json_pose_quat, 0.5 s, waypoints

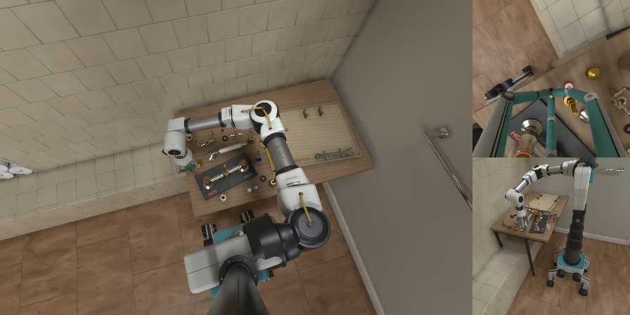R 459 97 805, -1 -1 -100, 49 -87 0, 3, tips 0 -8 199, 7 4 199, -7 4 199. Base. Camera 57 -20 1865, 34 -11 -93, -30 -95 0
{"arm": {"position": [0.459, 0.097, 0.805], "rotation": [0.004, 0.967, 0.254, -0.006], "gripper": 0.003, "thumb": [0.000, -0.008, 0.199], "index": [0.007, 0.004, 0.199], "middle": [-0.007, 0.004, 0.199]}, "base": [0.000, 0.000, 0.000]}

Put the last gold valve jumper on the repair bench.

{"arm": {"position": [0.462, 0.098, 0.784], "rotation": [0.003, 0.967, 0.254, -0.002], "gripper": 0.000, "thumb": [0.000, -0.001, 0.196], "index": [-0.003, -0.002, 0.195], "middle": [0.003, -0.002, 0.194]}}
